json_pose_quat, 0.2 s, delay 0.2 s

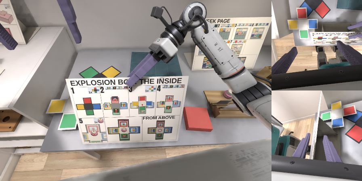R 414 -42 254, -25 75 -62, 86 -12 -50, 42. L 417 143 423, 0 0 -100, 0 -100 0, 128. Base. Head -10 54. Camera 142 -13 566, 58 -10 -81, -17 -98 0
{"right": {"position": [0.414, -0.042, 0.254], "rotation": [0.421, -0.739, -0.512, -0.121], "gripper": 0.042}, "left": {"position": [0.417, 0.143, 0.423], "rotation": [0.000, 1.000, 0.000, 0.000], "gripper": 0.128}, "base": [0.000, 0.000, 0.000], "head": [-0.173, 0.941]}

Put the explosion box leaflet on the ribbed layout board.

{"right": {"position": [0.413, -0.041, 0.253], "rotation": [0.421, -0.739, -0.511, -0.121], "gripper": 0.002}, "head": [-0.173, 0.940]}
